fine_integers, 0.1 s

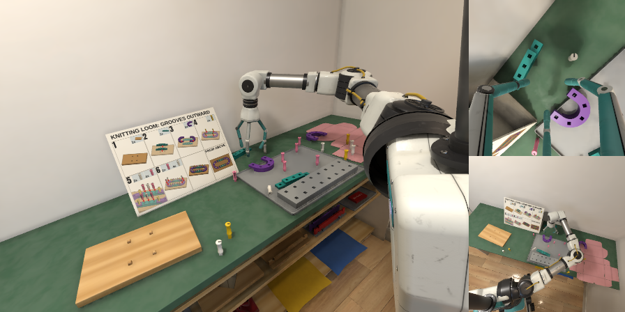R 576 -505 863, 12 -6 -99, -96 23 -14, 87, tips 0 -49 200, 44 25 200, -43 25 200. Base. Camera 159 288 1271, 48 -76 -44, -87 -49 -11
57645,-50476,86298,-18982,24200,-1942,8677,0,-4875,19977,4381,2543,19976,-4322,2505,19975,0,0,0

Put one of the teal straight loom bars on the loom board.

63237,-53398,85924,-18947,24149,-2210,6734,0,-4042,19976,3383,1945,19976,-3372,1954,19975,19,14,3
